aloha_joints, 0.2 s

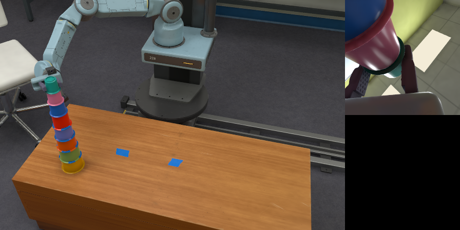R joints 52 74 44 66 54 79 -158, 742 -219 809, 68 68 28, -70 71 -1, 42. Torso joints 307. Base. Camera 1643 444 1582, -73 -19 -66, -26 97 0
[0.912, 1.296, 0.771, 1.150, 0.943, 1.382, -2.766, 0.59, 0.307, 0.000, 0.000, 0.000]

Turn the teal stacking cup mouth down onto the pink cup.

[0.912, 1.296, 0.771, 1.150, 0.943, 1.382, -2.766, 1.00, 0.307, 0.000, 0.000, 0.000]
